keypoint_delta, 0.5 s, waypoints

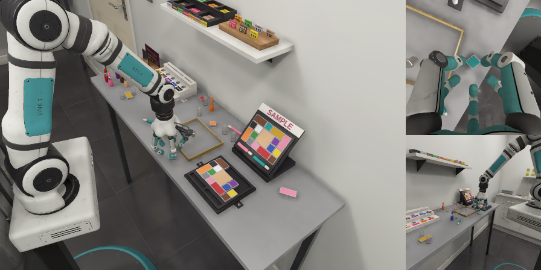R -118 767 787, 4 100 2, -100 4 -4, 52, tips 0 -34 147, 32 -10 146, 20 27 147, -20 28 147, -32 -11 147. Base. Camera 826, 0 67 74, 100 0 0

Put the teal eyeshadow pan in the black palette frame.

R502534498482501498515499499t500509498i491502498m494492498r506491498l510503498 B500500500
